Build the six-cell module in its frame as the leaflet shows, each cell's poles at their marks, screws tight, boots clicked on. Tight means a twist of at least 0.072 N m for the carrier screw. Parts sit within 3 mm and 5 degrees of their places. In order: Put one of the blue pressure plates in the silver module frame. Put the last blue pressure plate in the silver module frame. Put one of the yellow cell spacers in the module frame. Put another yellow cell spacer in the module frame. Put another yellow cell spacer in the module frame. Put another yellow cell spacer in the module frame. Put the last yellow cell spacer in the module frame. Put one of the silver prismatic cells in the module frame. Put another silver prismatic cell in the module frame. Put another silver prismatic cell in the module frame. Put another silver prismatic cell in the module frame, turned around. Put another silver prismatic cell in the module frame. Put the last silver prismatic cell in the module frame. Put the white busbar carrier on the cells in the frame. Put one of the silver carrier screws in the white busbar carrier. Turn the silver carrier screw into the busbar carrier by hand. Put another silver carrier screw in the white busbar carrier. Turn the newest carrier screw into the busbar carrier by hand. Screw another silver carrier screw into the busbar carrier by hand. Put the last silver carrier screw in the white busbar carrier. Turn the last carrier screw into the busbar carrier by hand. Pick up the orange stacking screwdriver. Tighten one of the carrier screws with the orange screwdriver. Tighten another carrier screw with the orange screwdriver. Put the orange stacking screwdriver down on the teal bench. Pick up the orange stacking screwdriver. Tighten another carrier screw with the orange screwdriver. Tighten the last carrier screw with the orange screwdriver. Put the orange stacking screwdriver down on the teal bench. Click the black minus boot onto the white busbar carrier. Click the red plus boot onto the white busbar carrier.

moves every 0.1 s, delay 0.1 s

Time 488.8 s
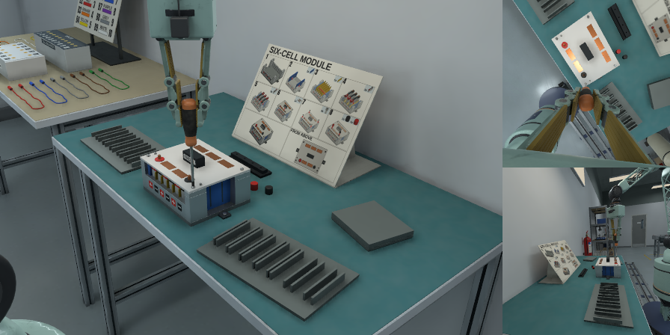C528 R470599502501600499600499504030e411459416

hold
hold
R500502500500502500500
R500503500500504500500
R500503500500507500500
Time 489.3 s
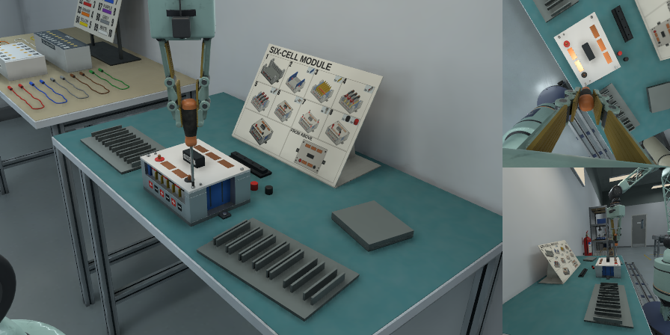C528 R470599502501600499600499502030e412459416

R500503500500510500500
R500503500500512500500
R500503500500513500500
R500503500500510500500
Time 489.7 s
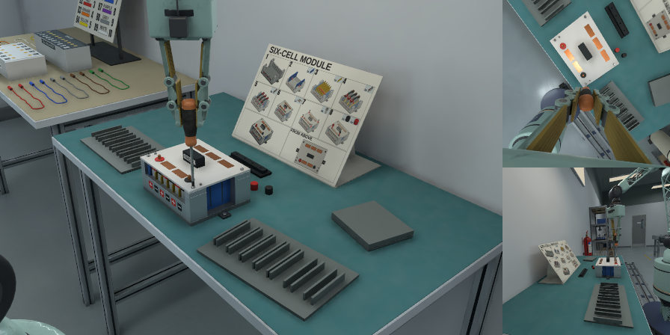C528 R470599502501600499599499490030e412459416

hold
hold
R500502500501501500500
R500501500501500501500
